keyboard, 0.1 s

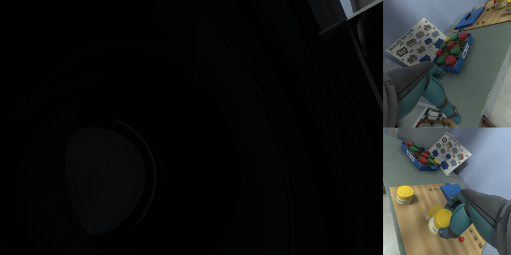R 210 374 341, 0 100 0, -9 0 100, 47, tips 15 14 124, 24 77 125, 6 76 125, -10 42 56. L -438 418 679, 0 100 0, -86 0 -50, 96, tips 15 12 123, 21 -106 124, 4 -106 125, -13 -107 122. Base. Camera 532, -3 59 81, 100 5 0

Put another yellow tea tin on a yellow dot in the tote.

R> a12 w15 q1 x15
